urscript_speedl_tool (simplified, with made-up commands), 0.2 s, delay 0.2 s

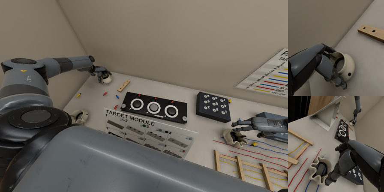R 549 534 118, 0 100 0, -93 0 37, 96, tips 17 -13 122, 29 102 125, 6 107 125, -13 40 67. L -347 630 603, 0 100 0, -58 0 -81, 71, tips 17 13 122, 29 -106 124, 6 -44 74, -13 -40 67. Base. Head 17 57. Camera 668, 0 84 54, 100 0 0

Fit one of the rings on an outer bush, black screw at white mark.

right: speedl(in_tool([0.000, 0.000, 0.000, 0.00, 0.00, 0.00]), a=5)
right: rq_move(0)
right: set_thumb([0.000, 0.000, 0.000])
right: set_index([0.000, 0.000, 0.000])
right: set_middle([0.000, 0.000, 0.000])
right: set_ring([0.000, 0.000, 0.000])
left: speedl(in_tool([0.001, 0.005, -0.003, 0.00, 0.00, 0.00]), a=5)
left: rq_move(105)
left: set_thumb([0.000, -0.048, 0.008])
left: set_index([-0.005, 0.039, 0.004])
left: set_middle([0.000, 0.000, 0.000])
left: set_ring([0.000, 0.000, 0.000])
set_base([0.000, 0.000, 0.00])
set_head([0.00, 0.00])
